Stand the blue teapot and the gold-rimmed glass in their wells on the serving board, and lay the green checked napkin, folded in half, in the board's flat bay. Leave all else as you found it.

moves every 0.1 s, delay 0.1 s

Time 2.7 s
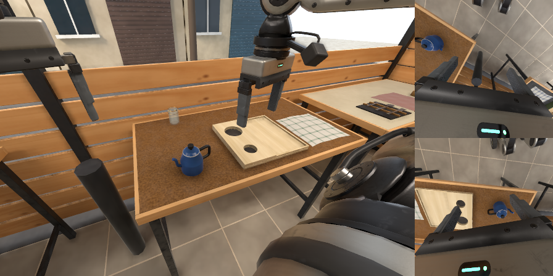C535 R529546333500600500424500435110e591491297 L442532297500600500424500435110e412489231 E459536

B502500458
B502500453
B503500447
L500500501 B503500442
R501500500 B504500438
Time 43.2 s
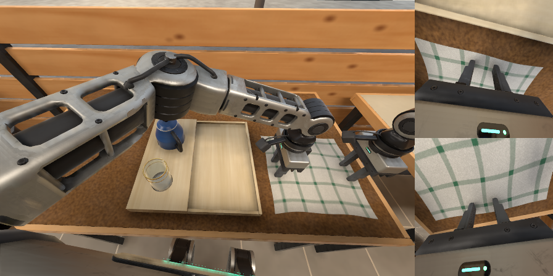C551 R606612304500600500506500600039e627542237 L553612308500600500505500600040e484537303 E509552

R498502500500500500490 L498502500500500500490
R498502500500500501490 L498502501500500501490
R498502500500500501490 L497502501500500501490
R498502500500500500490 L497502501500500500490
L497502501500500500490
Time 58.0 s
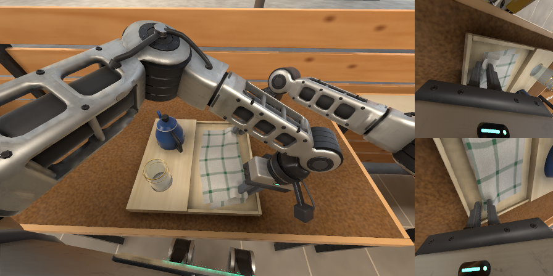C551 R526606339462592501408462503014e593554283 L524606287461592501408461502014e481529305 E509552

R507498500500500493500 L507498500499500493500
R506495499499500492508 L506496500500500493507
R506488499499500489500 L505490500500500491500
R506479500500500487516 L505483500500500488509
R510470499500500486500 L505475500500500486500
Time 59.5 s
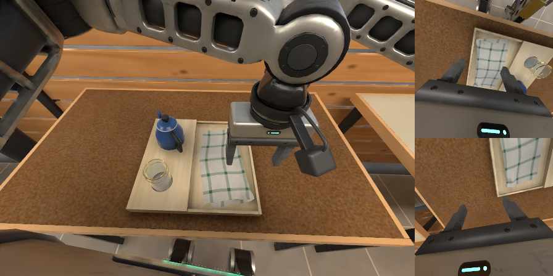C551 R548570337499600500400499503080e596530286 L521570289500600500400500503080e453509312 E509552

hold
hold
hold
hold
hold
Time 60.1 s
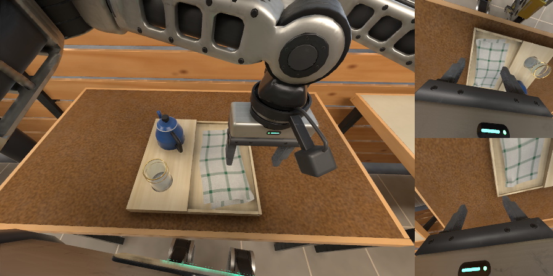C551 R548570337499600500400499503080e596530286 L521570289500600500400500503080e453509312 E509552

done
